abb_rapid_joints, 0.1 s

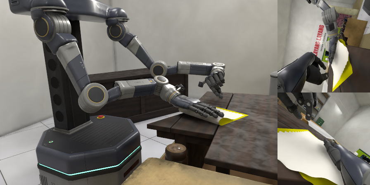R joints -7 34 -60 68 -34 -78 87, 571 12 367, 41 -14 -90, 86 -28 44, 28, tips 56 104 74, 26 141 100, 5 153 102, -17 144 97, -40 123 85. L joints 18 49 -1 35 80 -98 -135, 613 149 458, 47 -65 -60, 38 76 -52, 3, tips 15 -34 125, 16 -60 125, 6 -44 74, -10 -41 64, -21 -38 59. Torso joints 133. Camera 745 -746 679, -49 84 -22, 87 49 -5
T_ROB_R: MoveAbsJ [-6.7,34.0,-59.8,68.1,-34.0,-78.2,86.9], vmax, fine, tool0;
T_ROB_R: g_MoveTo 28.4;
T_ROB_R: Set_thumb [55.9,103.5,74.0];
T_ROB_R: Set_index [26.1,140.9,100.3];
T_ROB_R: Set_middle [4.8,153.0,102.1];
T_ROB_R: Set_ring [-17.2,144.4,97.4];
T_ROB_R: Set_little [-39.6,123.4,84.8];
T_ROB_L: MoveAbsJ [18.3,49.3,-0.7,34.8,80.0,-98.2,-135.4], vmax, fine, tool0;
T_ROB_L: g_MoveTo 3.2;
T_ROB_L: Set_thumb [15.1,-33.5,124.6];
T_ROB_L: Set_index [16.0,-60.0,125.4];
T_ROB_L: Set_middle [6.3,-43.5,74.2];
T_ROB_L: Set_ring [-10.2,-41.1,64.5];
T_ROB_L: Set_little [-21.1,-38.3,58.6];
Set_torso [132.9];

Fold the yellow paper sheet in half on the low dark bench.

T_ROB_R: g_MoveTo 28.1;
T_ROB_R: Set_thumb [55.9,103.6,74.0];
T_ROB_R: Set_index [27.1,143.1,97.1];
T_ROB_R: Set_middle [4.8,153.1,102.0];
T_ROB_L: MoveAbsJ [20.2,48.7,-2.3,42.4,77.2,-99.3,-133.0], vmax, fine, tool0;
T_ROB_L: g_MoveTo 11.9;
T_ROB_L: Set_thumb [15.1,-28.0,124.6];
T_ROB_L: Set_index [15.0,-65.5,125.5];
T_ROB_L: Set_middle [6.3,-43.5,73.7];
T_ROB_L: Set_ring [-10.2,-40.8,65.5];
T_ROB_L: Set_little [-21.5,-38.9,60.0];
